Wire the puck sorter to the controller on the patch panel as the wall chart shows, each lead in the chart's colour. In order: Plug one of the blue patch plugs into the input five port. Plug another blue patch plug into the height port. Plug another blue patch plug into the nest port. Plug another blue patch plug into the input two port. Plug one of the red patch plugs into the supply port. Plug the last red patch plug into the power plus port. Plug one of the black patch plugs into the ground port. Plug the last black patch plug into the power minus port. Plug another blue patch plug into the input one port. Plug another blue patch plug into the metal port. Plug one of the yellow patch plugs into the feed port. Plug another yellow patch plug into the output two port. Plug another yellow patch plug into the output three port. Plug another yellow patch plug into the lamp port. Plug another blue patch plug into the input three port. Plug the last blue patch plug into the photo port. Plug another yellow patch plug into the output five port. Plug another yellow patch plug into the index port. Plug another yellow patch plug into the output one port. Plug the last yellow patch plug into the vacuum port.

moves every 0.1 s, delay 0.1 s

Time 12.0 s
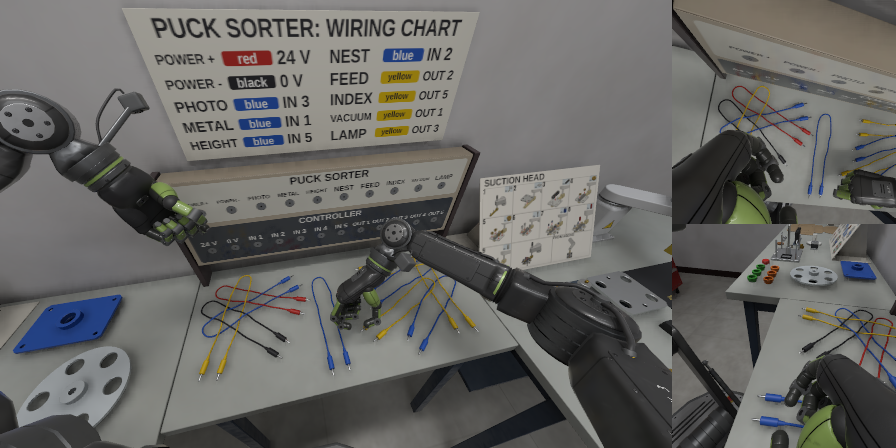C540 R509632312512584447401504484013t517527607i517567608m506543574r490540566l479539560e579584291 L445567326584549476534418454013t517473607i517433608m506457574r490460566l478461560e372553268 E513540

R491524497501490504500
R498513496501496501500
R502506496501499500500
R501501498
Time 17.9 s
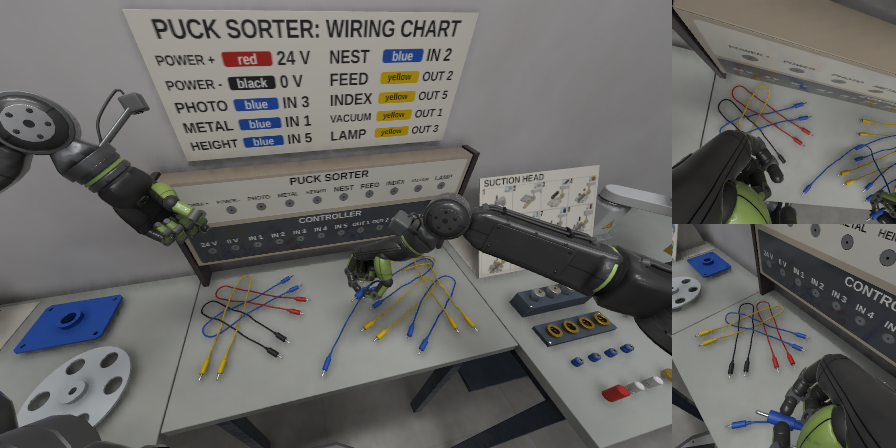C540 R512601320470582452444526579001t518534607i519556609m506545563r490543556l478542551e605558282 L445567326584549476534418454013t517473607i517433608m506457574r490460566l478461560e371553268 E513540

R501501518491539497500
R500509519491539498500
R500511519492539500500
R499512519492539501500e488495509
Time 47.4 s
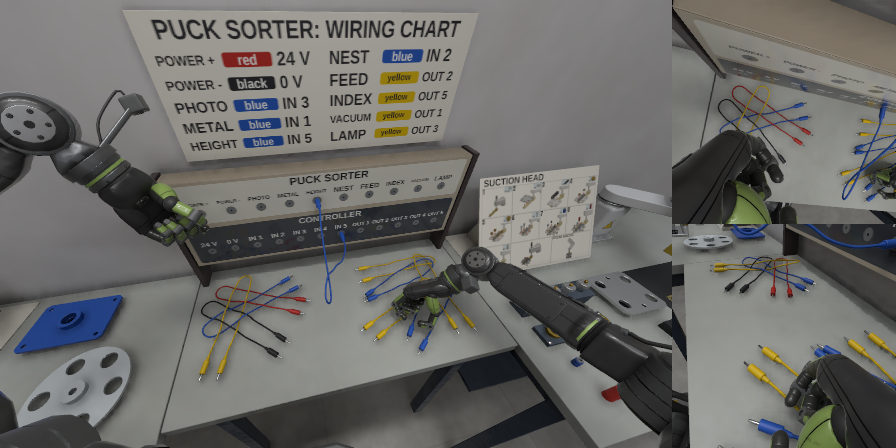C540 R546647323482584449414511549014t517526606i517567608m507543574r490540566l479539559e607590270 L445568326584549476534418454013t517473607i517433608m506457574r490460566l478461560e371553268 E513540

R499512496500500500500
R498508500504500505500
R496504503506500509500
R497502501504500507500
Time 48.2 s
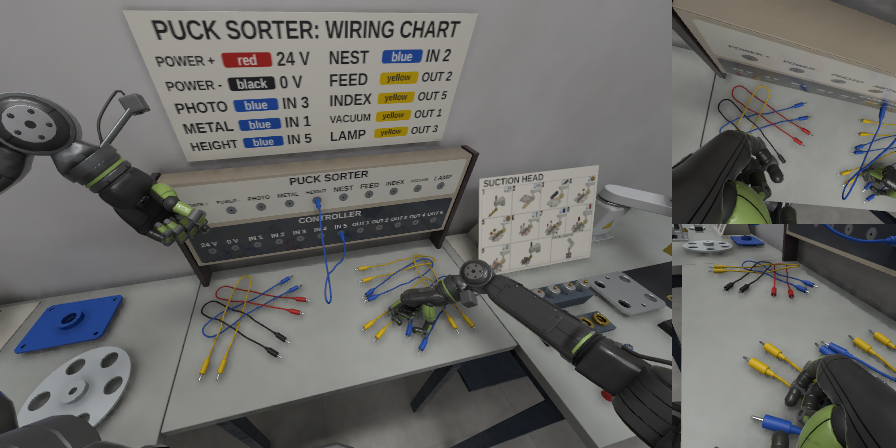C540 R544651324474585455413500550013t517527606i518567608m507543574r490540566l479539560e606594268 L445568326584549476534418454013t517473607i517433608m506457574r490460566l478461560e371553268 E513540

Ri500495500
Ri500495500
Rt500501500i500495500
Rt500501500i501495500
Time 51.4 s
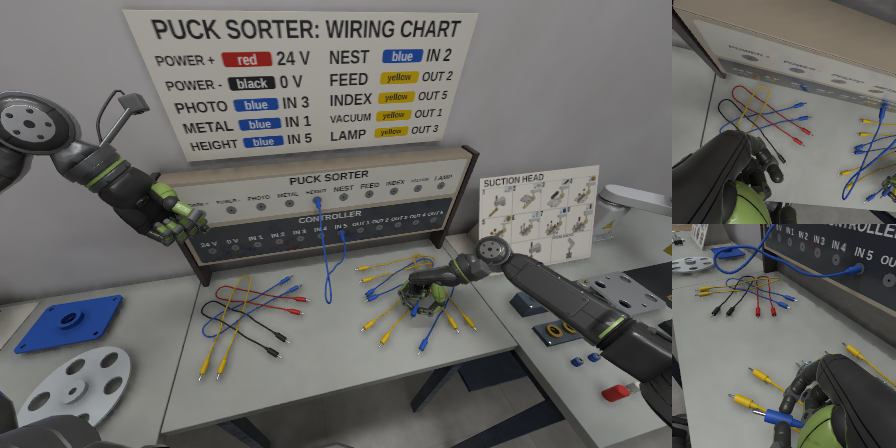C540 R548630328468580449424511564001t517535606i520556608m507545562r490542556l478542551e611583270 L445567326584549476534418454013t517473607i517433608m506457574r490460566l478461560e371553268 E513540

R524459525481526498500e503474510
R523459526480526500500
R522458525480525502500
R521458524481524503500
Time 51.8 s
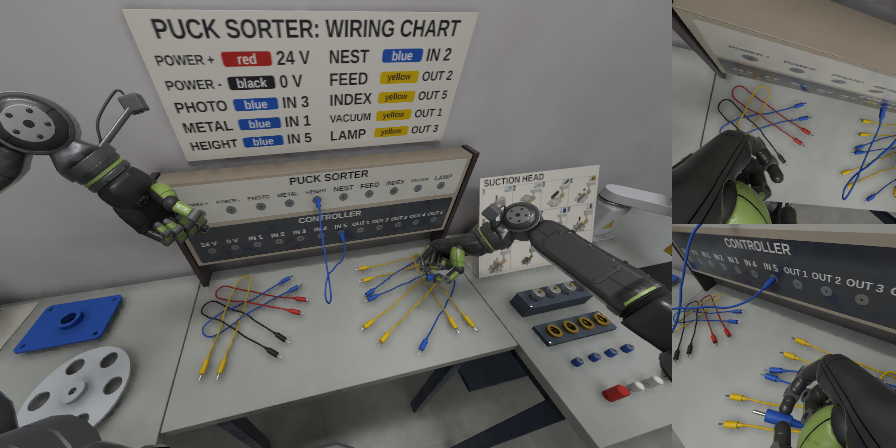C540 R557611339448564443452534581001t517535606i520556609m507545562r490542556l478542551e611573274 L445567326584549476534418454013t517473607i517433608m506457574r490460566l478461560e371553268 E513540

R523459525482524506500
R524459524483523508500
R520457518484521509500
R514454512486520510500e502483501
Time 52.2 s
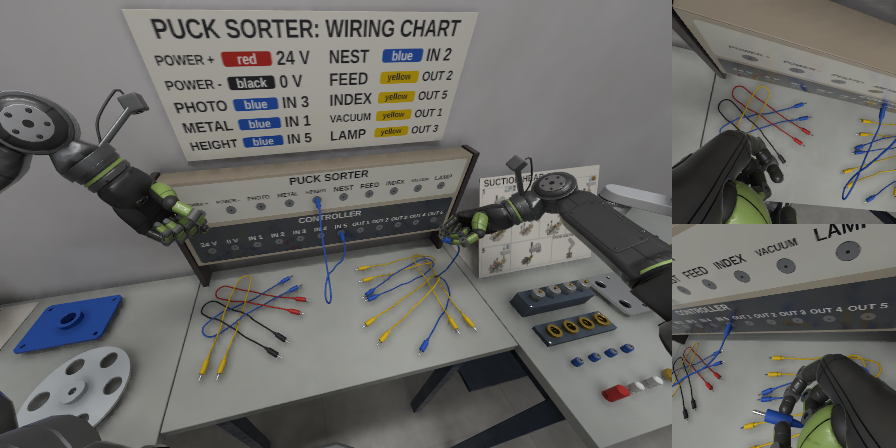C540 R565593350424543451476552582001t517535606i520556609m507545562r490542556l478542551e609566277 L445567326584549476534418454013t517473607i517433608m506457574r490460566l478461560e371553268 E513540

R509451506488518511500e508484493
R506448501490517512500e512486489 Le500499501
R502447498492516512500e513488485
R500444498493516513500t502509496r500501500
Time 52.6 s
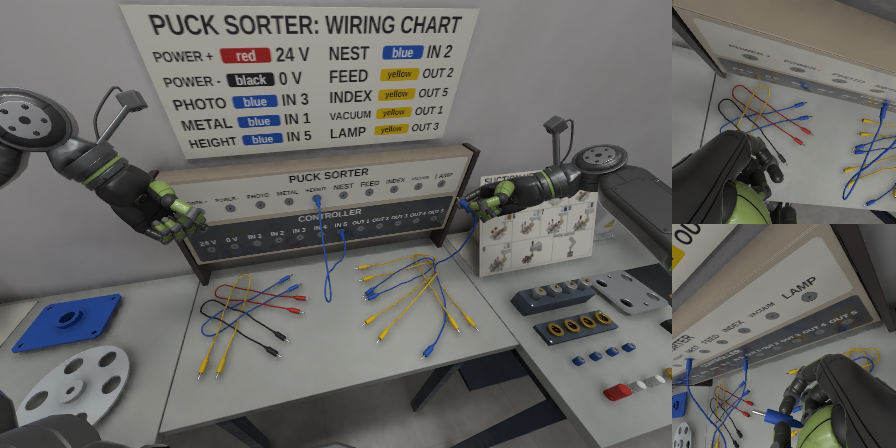C540 R567570353408522468487561579001t517535606i520556609m507545562r490542556l478542551e615560273 L445567326584549476534418454013t517473607i517433608m506457574r490460566l478461560e371553268 E513540

R500450498493516513500t502509495i501490494
R500447497496515514500t502509496i501491495
R500446496497514514500
R500446497498514514500
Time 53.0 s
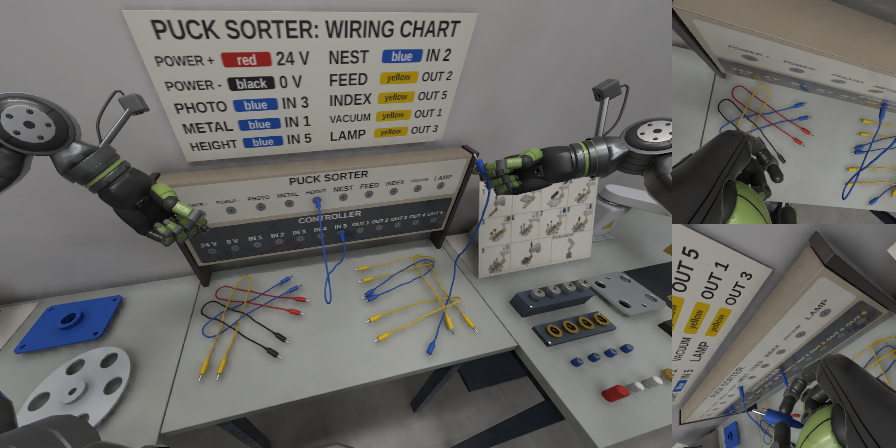C540 R566548353401501489492565576001t518535606i520556609m507545562r490543556l478542551e620556266 L445568326584549476534418454013t517473607i517433608m506457574r490460566l478461560e371553268 E513540

R499446498500514514500e509488486 Le500500501
R499447499501514514500
R500446499502514513500
R500446499504513512500
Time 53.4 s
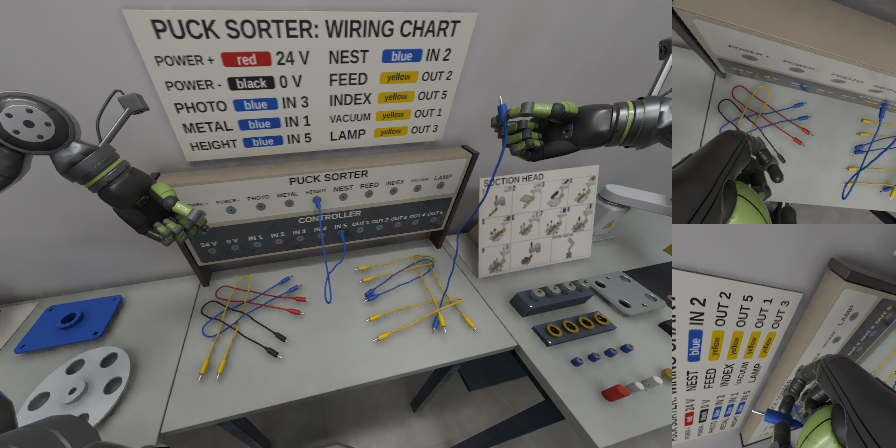C540 R566524354402482509495563578001t518535607i520556609m507545562r490543556l478542551e623551261 L445567326584549476534418454013t517473607i517433608m506457574r490460566l478461560e371553268 E513540

R500449499505512511500
R501454498505511510500
R501465498504508507500
R499477498503505505500e500492498
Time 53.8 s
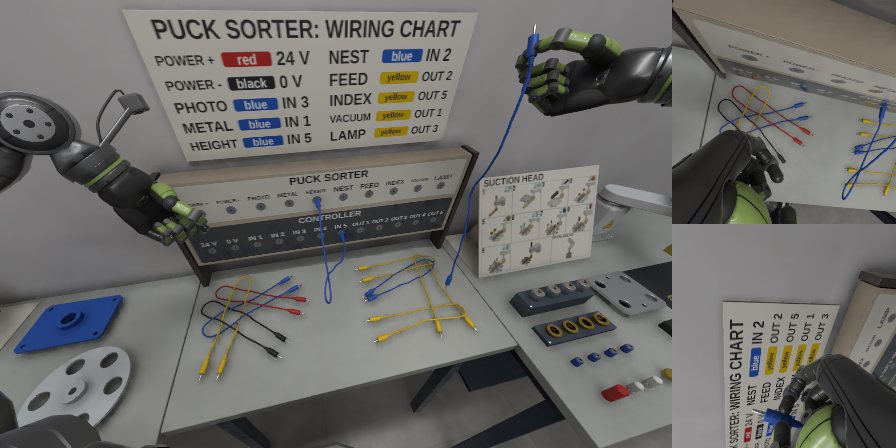C540 R566505354408468522500557582001t518535607i520556609m507545562r490543556l478542551e624547259 L445567326584549476534418454013t517473607i517433608m506457574r490460566l478461560e371553268 E513540

R499488498e500493498
Re500497499
R501499499500501500500
hold
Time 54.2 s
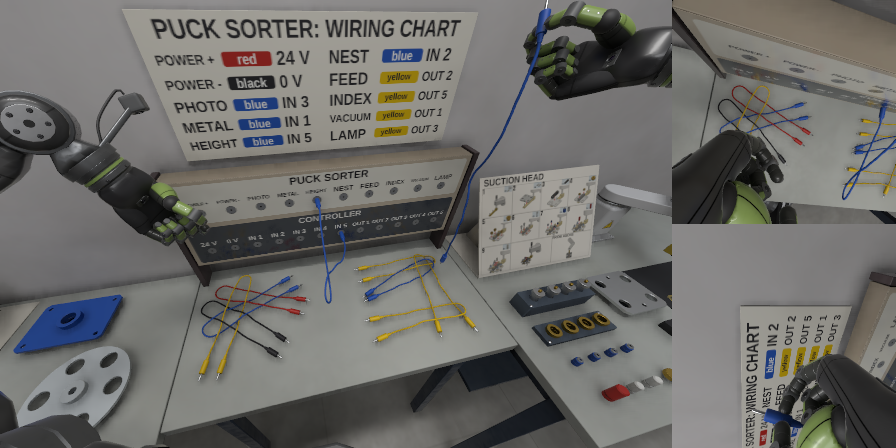C540 R566501354409465524500556583001t518535607i520556609m507545562r490543556l478542551e624545258 L445567326584549476534418454013t517473607i517433608m506457574r490460566l478461560e371553268 E513540

hold
hold
hold
R500500498
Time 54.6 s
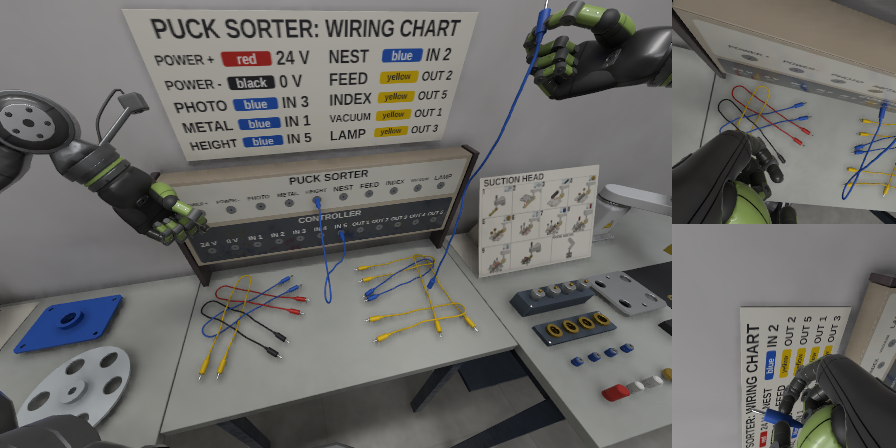C540 R566501354409465524500556583001t518535607i520556609m507545562r490543556l478542551e624545258 L445567326584549476534418454013t517473607i517433608m506457574r490460566l478461560e371553268 E513540

hold
hold
hold
hold
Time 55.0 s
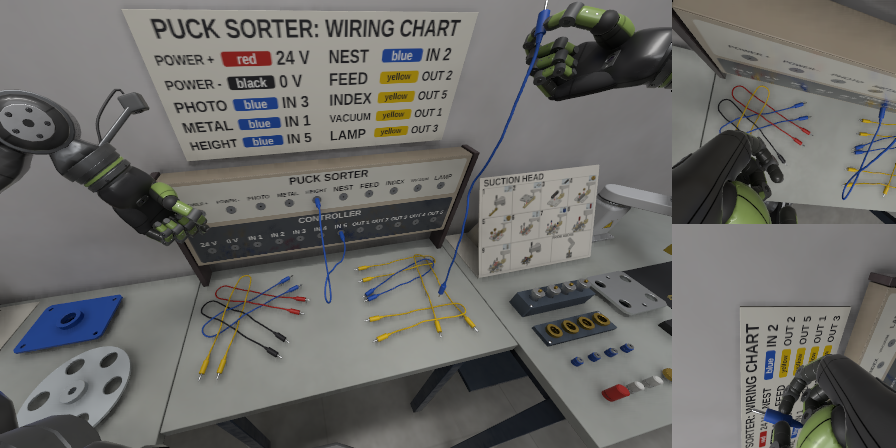C540 R566502354409465524500556583001t518535607i520556609m507545562r490543556l478542551e624545258 L445567326584549476534418454013t517473607i517433608m506457574r490460566l478461560e371553268 E513540

hold
hold
Rt503508496
hold
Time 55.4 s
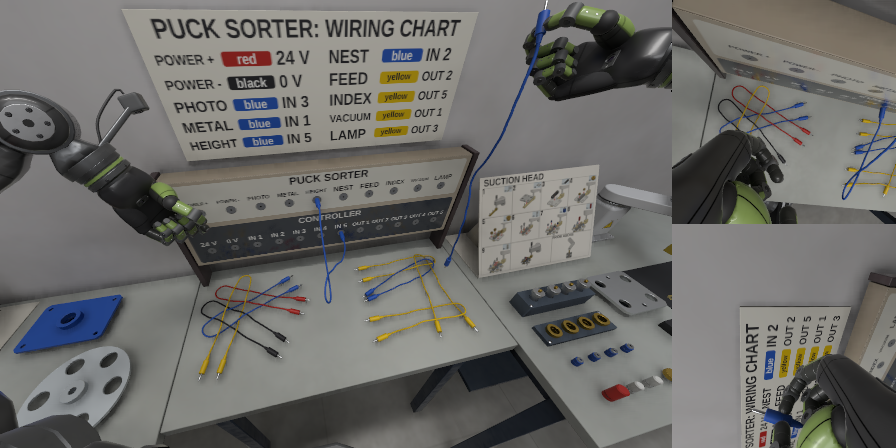C540 R566502354409465524500556583001t518535607i520556609m507545562r490543556l478542551e624545258 L445567326584549476534418454013t517473607i517433608m506457574r490460566l478461560e371553268 E513540

hold
hold
hold
hold
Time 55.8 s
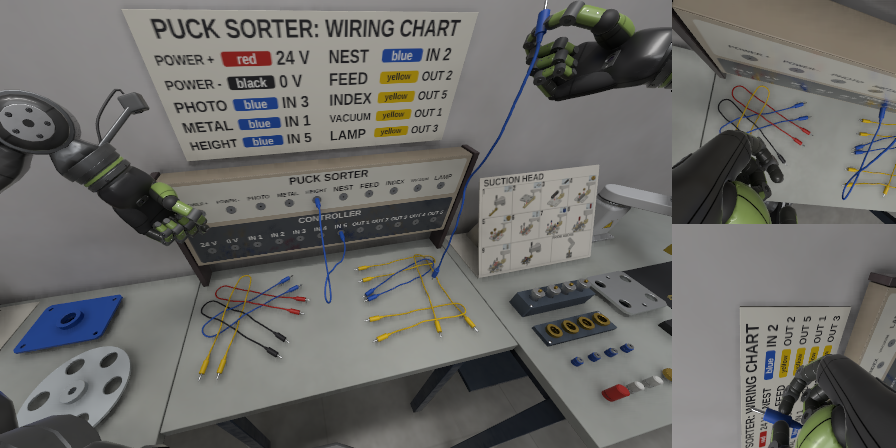C540 R566502354409465524500556583001t519535607i520556609m507545562r490543556l478542551e624545258 L445567326584549476534418454013t517473607i517433608m506457574r490460566l478461560e371553268 E513540

hold
hold
hold
hold
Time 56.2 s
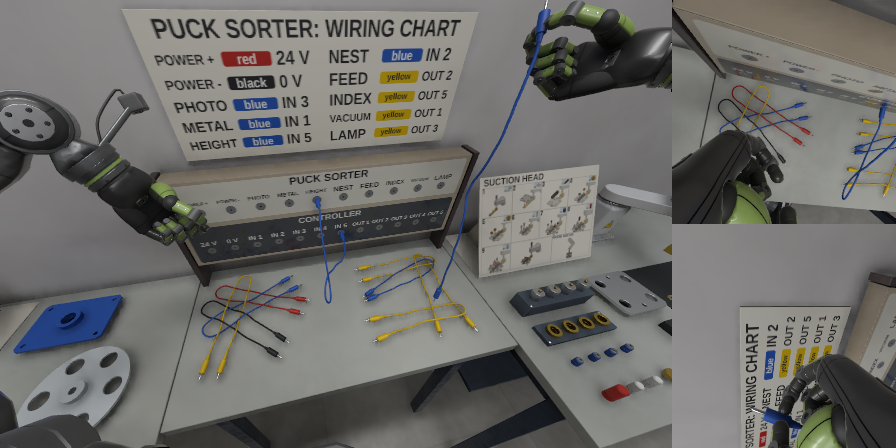C540 R566502354409465524500556583001t519535606i520556609m507545562r490543556l478542551e624545258 L445567326584549476534418454013t517473607i517433608m506457574r490460566l478461560e371553268 E513540

hold
hold
hold
hold
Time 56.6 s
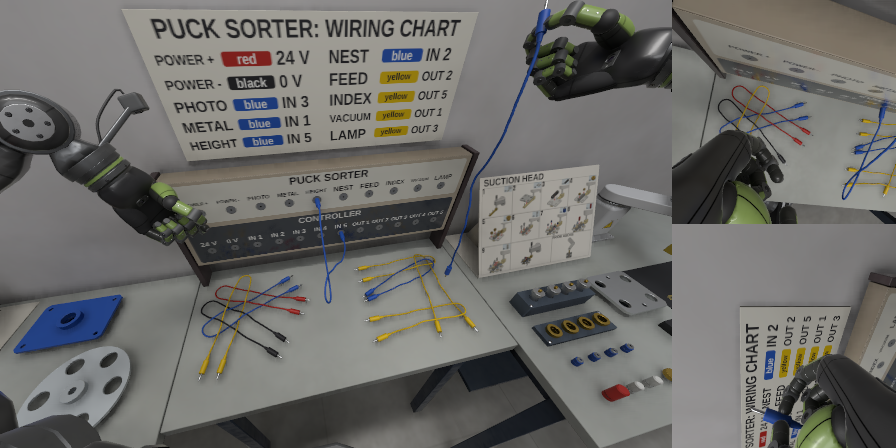C540 R566502354409465524500556583001t519535606i520556609m507545562r490543556l478542551e624545258 L445567326584549476534418454013t517473607i517433608m506457574r490460566l478461560e371553268 E513540

hold
hold
hold
hold
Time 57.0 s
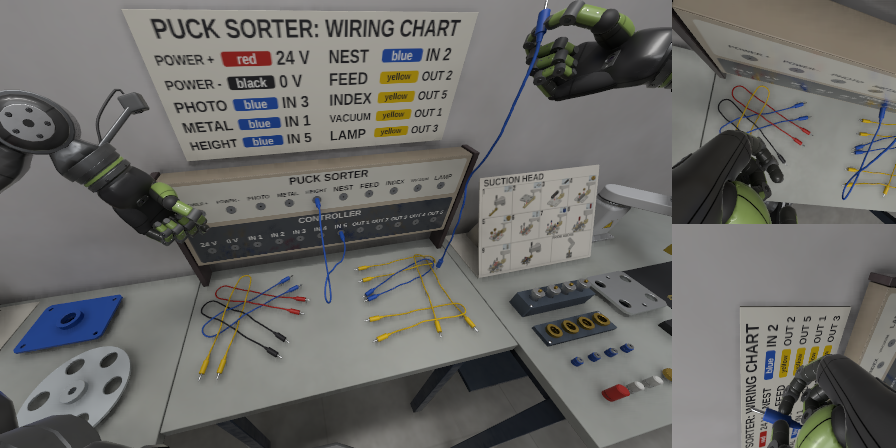C540 R566502354409465524500556583001t520535606i520556609m507545562r490543556l478542551e624545258 L445567326584549476534418454013t517473607i517433608m506457574r490460566l478461560e371553268 E513540

hold
hold
hold
hold
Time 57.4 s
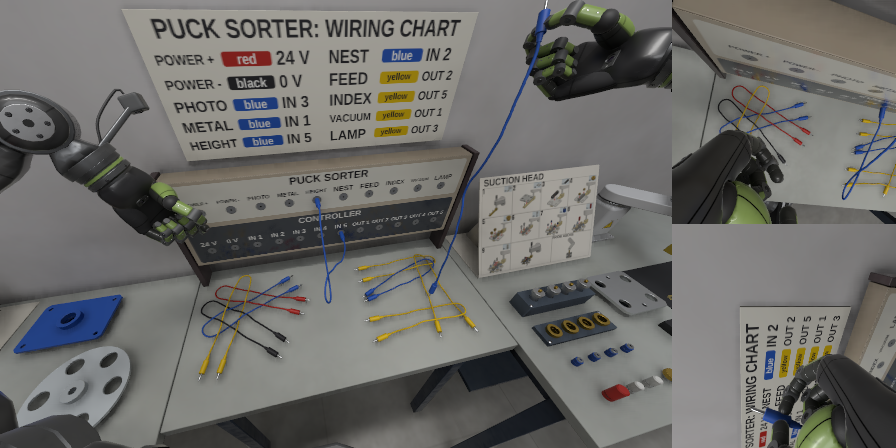C540 R566502354409465524500556583001t520535606i520556609m507545562r490543556l478542551e624545258 L445567326584549476534418454013t517473607i517433608m506457574r490460566l478461560e371553268 E513540

hold
hold
hold
hold
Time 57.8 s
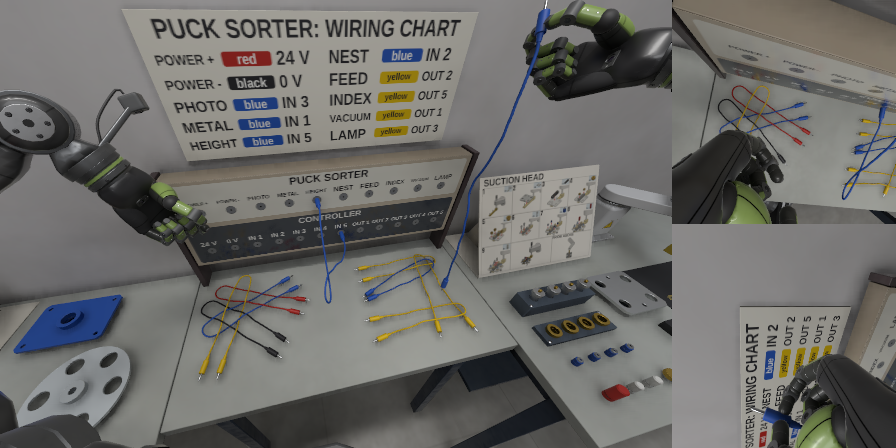C540 R566502354409465524500556583001t520535606i520556609m507545562r490543556l478542551e624545258 L445567326584549476534418454013t517473607i517433608m506457574r490460566l478461560e371553268 E513540

hold
hold
hold
hold
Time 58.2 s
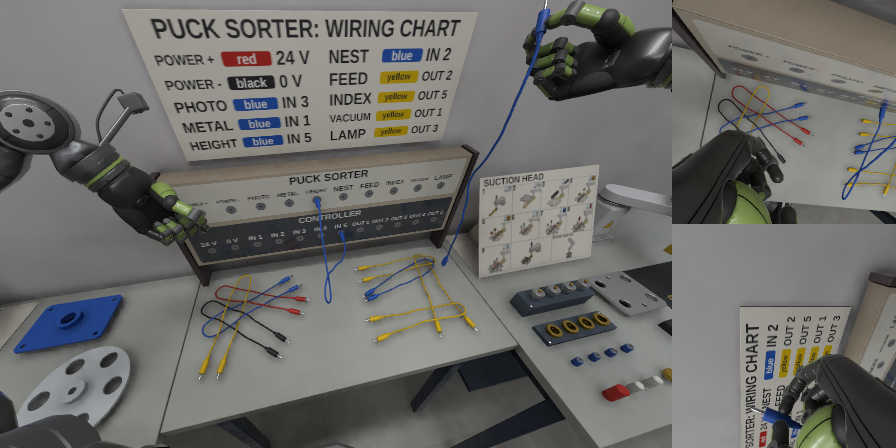C540 R566502354409465524500556583001t520535606i520556609m507545562r490543556l478542551e624545258 L445567326584549476534418454013t517473607i517433608m506457574r490460566l478461560e371553268 E513540

hold
hold
hold
hold
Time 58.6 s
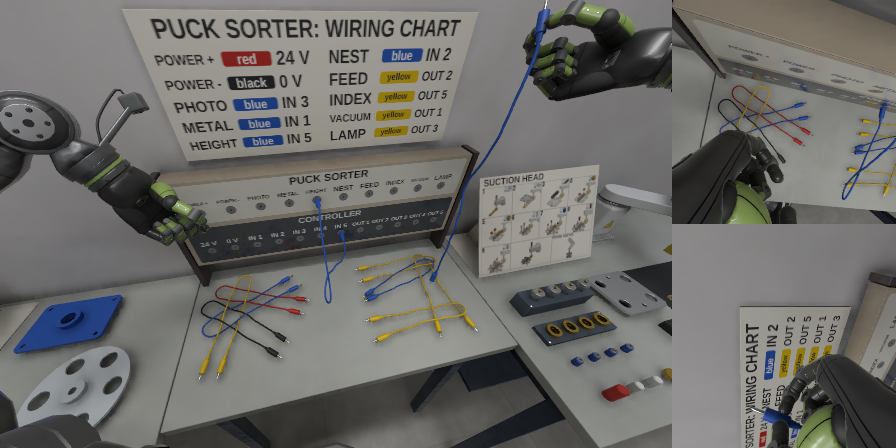C540 R566502354409465524500556583001t520535607i520556609m507545562r490543556l478542551e624545258 L445567326584549476534418454013t517473607i517433608m506457574r490460566l478461560e371553268 E513540

hold
hold
hold
hold
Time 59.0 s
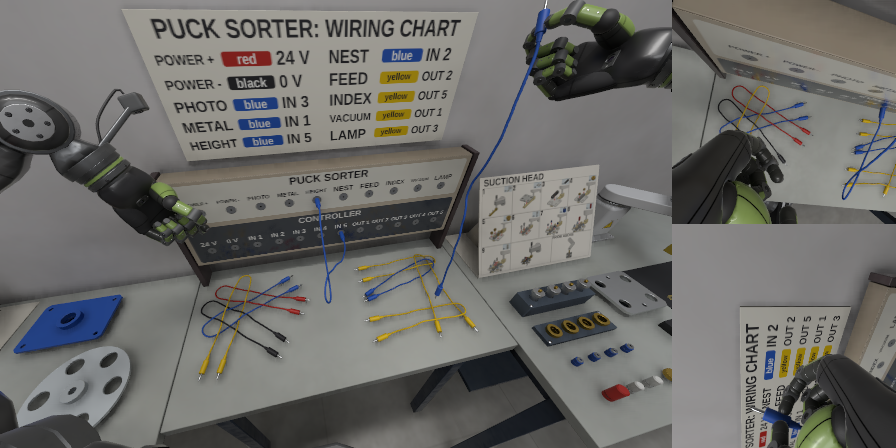C540 R566502354409465524500556583001t520534607i520556609m507545562r490543556l478542551e624545258 L445567326584549476534418454013t517473607i517433608m506457574r490460566l478461560e371553268 E513540

hold
hold
hold
hold
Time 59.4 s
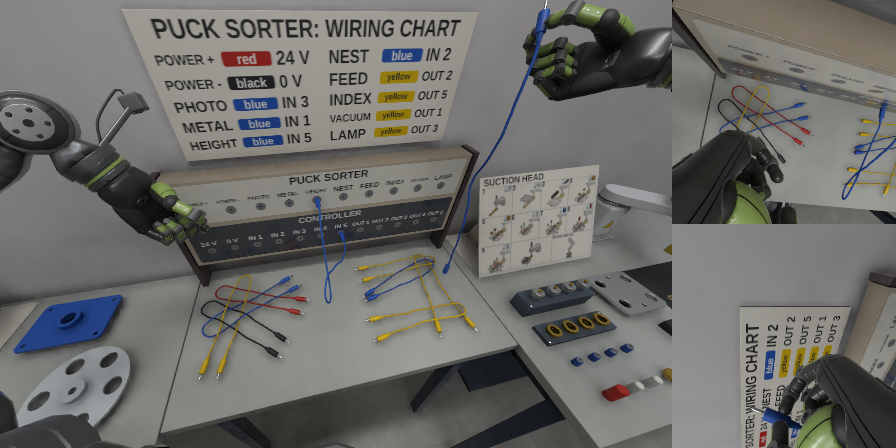C540 R566502354409465524500556583001t520534607i520556609m507545562r490543556l478542551e624545258 L445567326584549476534418454013t517473607i517433608m506457574r490460566l478461560e371553268 E513540

hold
hold
hold
hold
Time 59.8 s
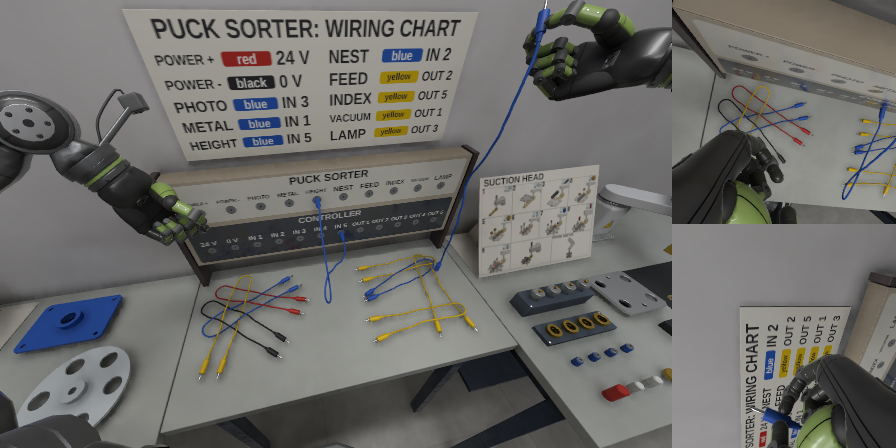C540 R566502354409465524500556583001t520534607i520556609m507545562r490543556l478542551e624545258 L445567326584549476534418454013t517473607i517433608m506457574r490460566l478461560e371553268 E513540

hold
hold
hold
hold
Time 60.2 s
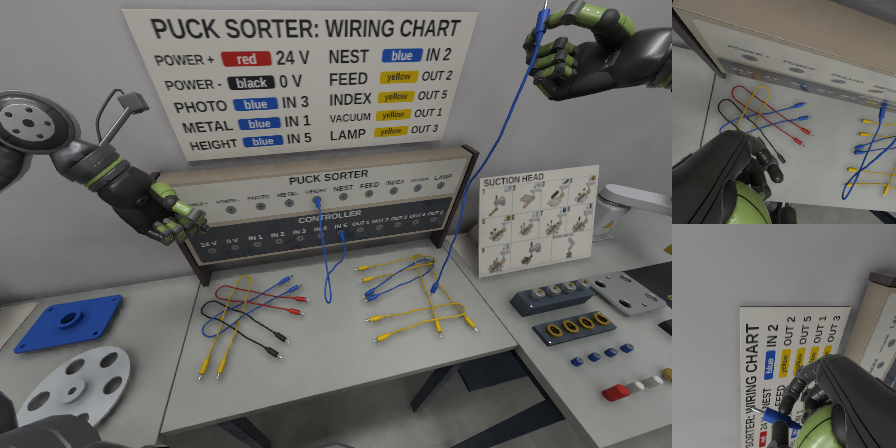C540 R566502354409465524500556583001t520534607i520556609m507545562r490543556l478542551e624545258 L445567326584549476534418454013t517473607i517433608m506457574r490460566l478461560e371553268 E513540

hold
hold
hold
hold
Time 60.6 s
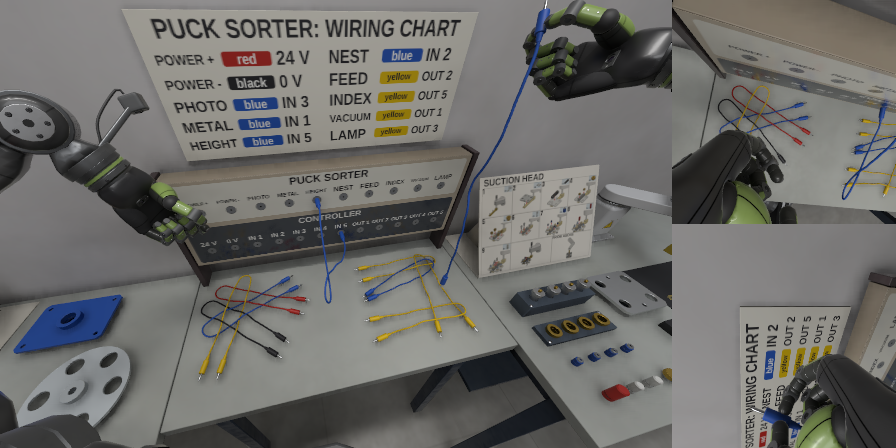C540 R566502354409465524500556583001t520534607i520556609m507545562r490543556l478542551e624545258 L445567326584549476534418454013t517473607i517433608m506457574r490460566l478461560e371553268 E513540

hold
hold
hold
hold
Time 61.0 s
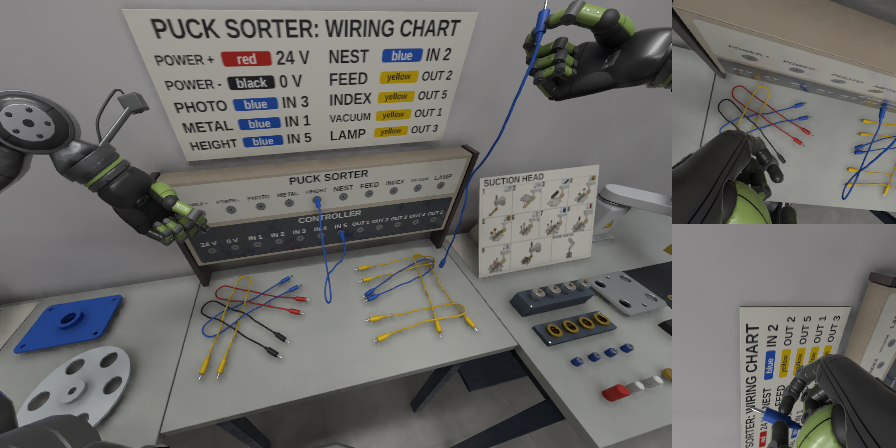C540 R566502354409465524500556583001t520534607i520556609m507545562r490543556l478542551e624545258 L445567326584549476534418454013t517473607i517433608m506457574r490460566l478461560e371553268 E513540

Rt500509496i500490494
hold
hold
hold
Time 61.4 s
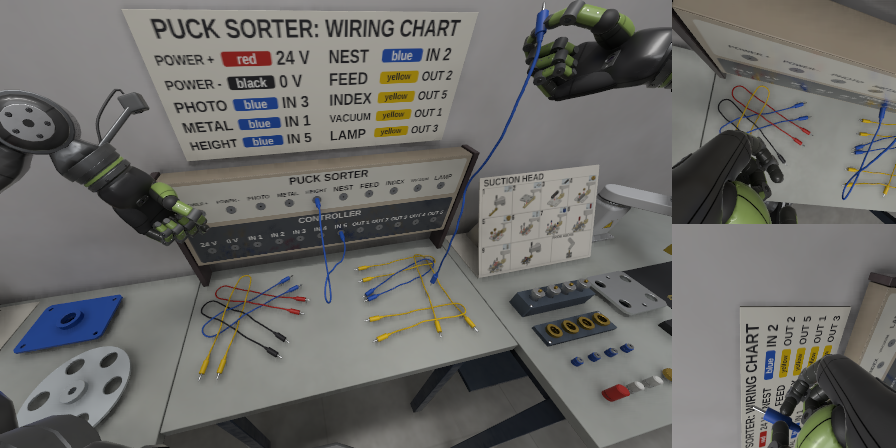C540 R566502354409465524500556583001t519534607i518556609m507545562r490543556l478542551e624545258 L445567326584549476534418454013t517473607i517433608m506457574r490460566l478461560e371553268 E513540

hold
hold
hold
hold
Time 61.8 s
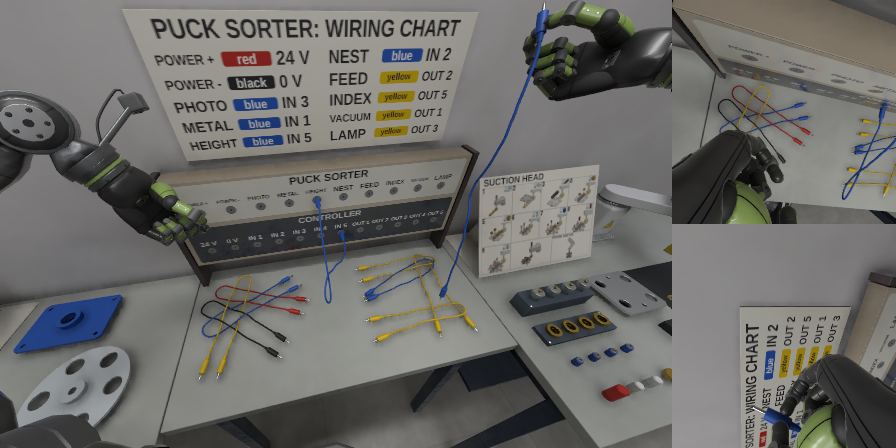C540 R566502354409465524500556583001t519534607i518556609m507545562r490543556l478542551e624545258 L445567326584549476534418454013t517473607i517433608m506457574r490460566l478461560e371553268 E513540

hold
hold
hold
hold
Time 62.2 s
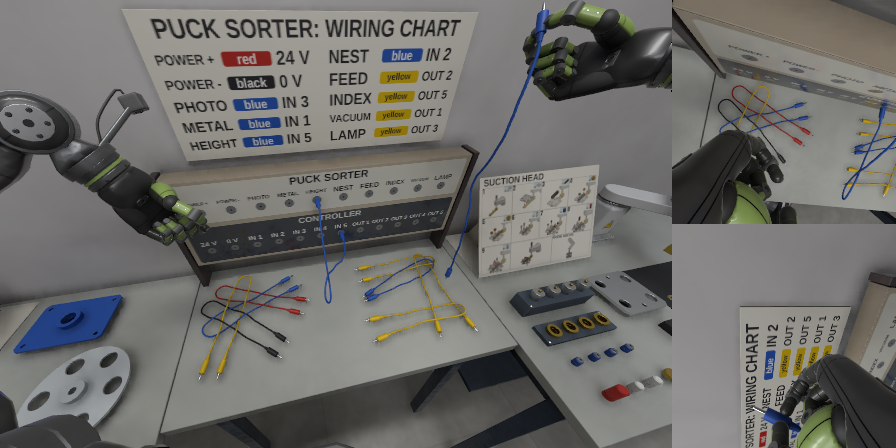C540 R566502354409465524500556583001t519534607i518556609m507545562r490543556l478542551e624545258 L445567326584549476534418454013t517473607i517433608m506457574r490460566l478461560e371553268 E513540

hold
hold
hold
hold
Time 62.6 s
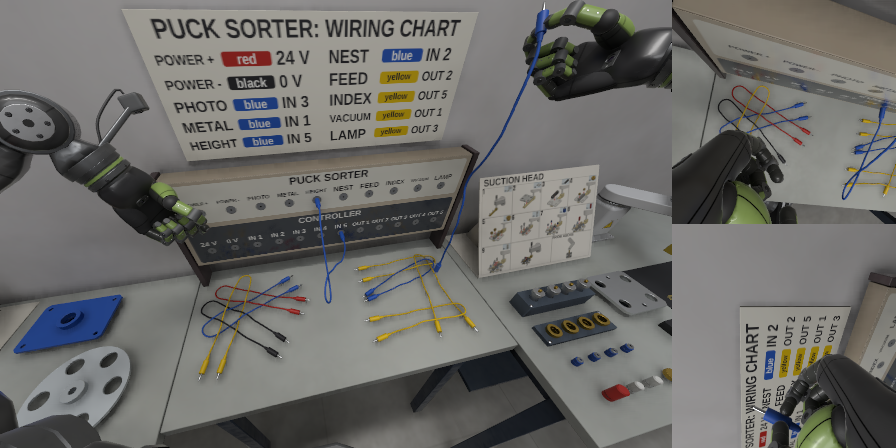C540 R566502354409465524500556583001t519534607i518556609m507545562r490543556l478542551e624545258 L445567326584549476534418454013t517473607i517433608m506457574r490460566l478461560e371553268 E513540

hold
hold
hold
hold
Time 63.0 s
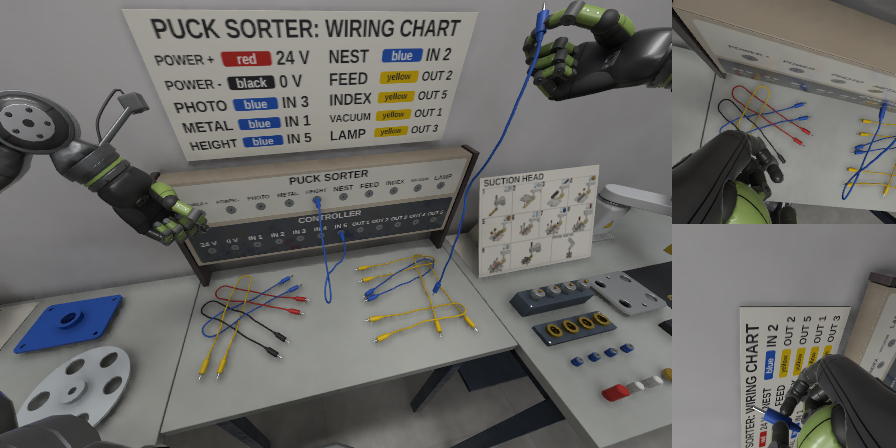C540 R566502354409465524500556583001t519534607i518556609m507545562r490543556l478542551e624545258 L445567326584549476534418454013t517473607i517433608m506457574r490460566l478461560e371553268 E513540

hold
Rt499509495
hold
hold
